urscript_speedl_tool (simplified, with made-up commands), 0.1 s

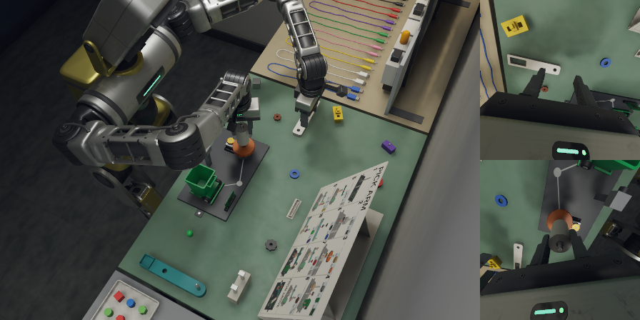R -72 1095 784, 0 100 1, -100 0 -3, 37. L 128 1109 837, 0 100 0, -47 0 -88, 56. Base. Camera 1231, -6 85 53, 100 7 0

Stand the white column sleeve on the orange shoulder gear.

right: speedl(in_tool([0.000, 0.000, 0.066, 0.00, 0.00, 0.00]), a=5)
right: rq_move(192)
left: speedl(in_tool([0.000, 0.000, 0.000, 0.00, 0.00, 0.00]), a=5)
left: rq_move(126)
set_base([0.000, 0.000, 0.00])
